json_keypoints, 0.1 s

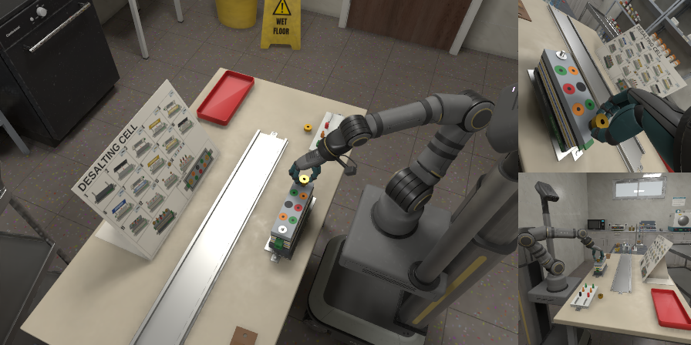R 337 109 120, 1 1 -100, 91 41 1, 20, tips 11 23 104, 20 54 105, 5 56 105. Base. Camera 189 754 1033, 24 -54 -80, -92 -40 0
{"arm": {"points": [335.8, 108.0, 239.6, 319.1, 100.5, 119.4, 355.3, 116.9, 119.9], "thumb": [11.4, 22.7, 104.2], "index": [20.4, 54.4, 105.1], "middle": [4.9, 55.7, 105.3]}, "base": [0.0, 0.0, 0.000]}

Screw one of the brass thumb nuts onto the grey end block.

{"arm": {"points": [335.5, 108.8, 237.5, 324.8, 109.8, 117.3, 349.9, 108.6, 117.7], "thumb": [14.4, 38.8, 100.2], "index": [19.1, 47.0, 103.1], "middle": [4.7, 47.3, 102.3]}, "base": [0.1, -0.3, 0.000]}
